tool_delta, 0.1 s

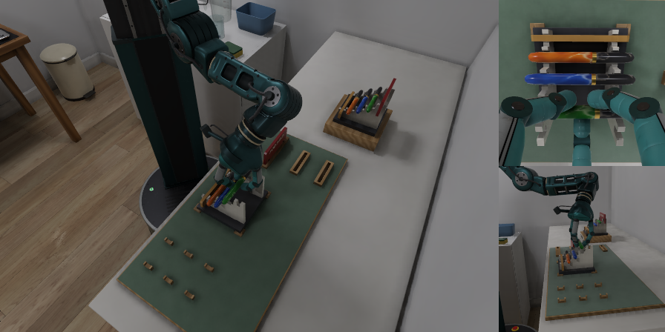R -26 573 422, -10 99 7, 87 6 48, 17, tips 0 -16 152, 14 8 151, -16 9 153. Base. Camera 1526, 0 77 63, 100 0 0

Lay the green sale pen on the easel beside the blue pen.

R499500502500500500498t500500500i501500499m504498499
